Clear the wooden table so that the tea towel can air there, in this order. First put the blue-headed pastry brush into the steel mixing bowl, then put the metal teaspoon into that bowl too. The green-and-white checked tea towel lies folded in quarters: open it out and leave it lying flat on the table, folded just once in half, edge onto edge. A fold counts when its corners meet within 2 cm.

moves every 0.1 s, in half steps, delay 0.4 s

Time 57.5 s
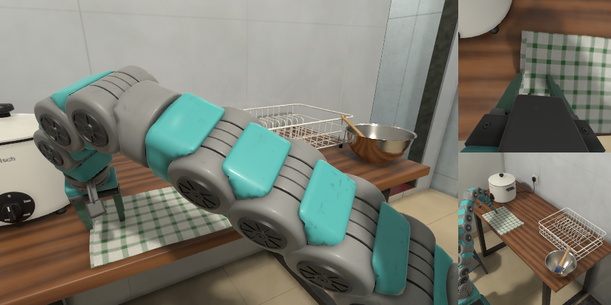C520 R433583368486590541592496540052e498525314

R503504500499500499490
R501504501500500500490
R503504500501500499490
R503504500500500497490
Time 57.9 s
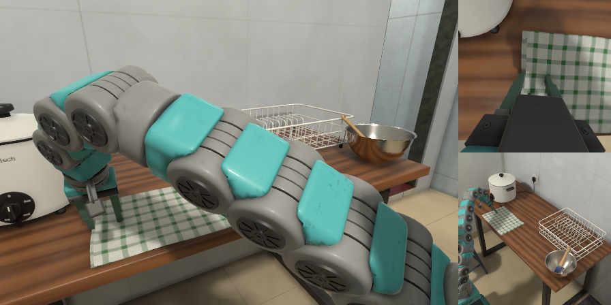C520 R433583368486590541592496540039e498526314

R501504501499500499490
R501504501500500500490
R501504499500500500493
R501504499500500500495
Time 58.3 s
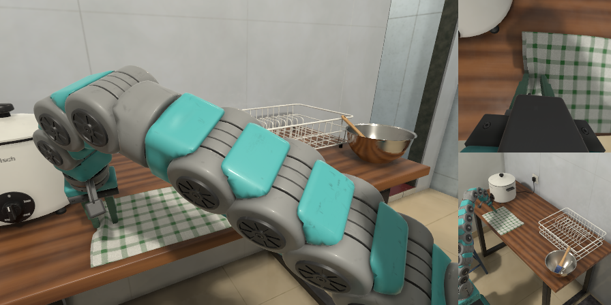C520 R433583368487590541592496540020e497526314

hold
hold
hold
hold
